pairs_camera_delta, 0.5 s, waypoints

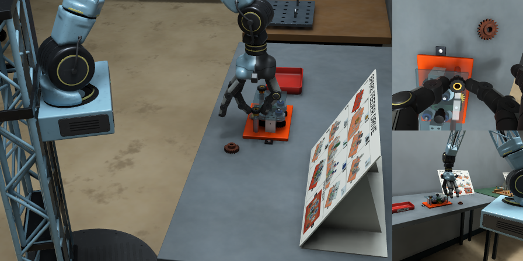R 175 -68 1806, 5 86 50, -98 -5 18, 23, tips 0 -25 176, 30 95 176, 0 22 177, -30 95 177. Camera 949, -5 -86 -50

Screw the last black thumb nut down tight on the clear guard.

position x=-1 y=+0 z=+0 rotation rx=-0.2 ry=-2.3 rz=-1.2 grip=+2 thumb thumb_x=+0 thumb_y=-1 thumb_z=+0 index index_x=+0 index_y=+0 index_z=+0 middle middle_x=+0 middle_y=+1 middle_z=+0 ring ring_x=+0 ring_y=+0 ring_z=+0
